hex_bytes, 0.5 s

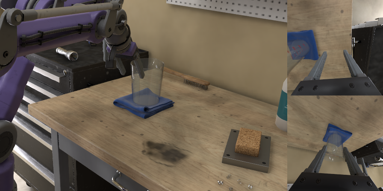R -22 354 1058, 25 79 56, -92 0 40, 56. L -109 389 1308, 0 100 -1, -72 0 69, 56. Camera 520, 2 38 93, 100 -4 0

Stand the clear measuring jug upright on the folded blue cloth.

87481A5DF8008008004E28008008008008008004BD
